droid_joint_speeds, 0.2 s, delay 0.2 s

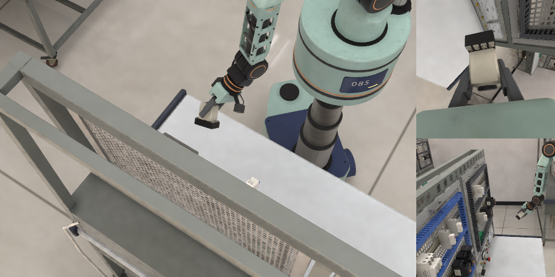R joints 73 44 0 130 0 -36 82, 185 -522 344, 19 -64 -74, 35 -67 66, 37. Torso joints 455. Camera 1014 -648 1782, -46 7 -88, 21 98 -3

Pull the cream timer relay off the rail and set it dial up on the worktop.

[-0.19, 0.58, -0.28, -0.31, -0.03, -0.15, -0.45, 1.00, 0.000]
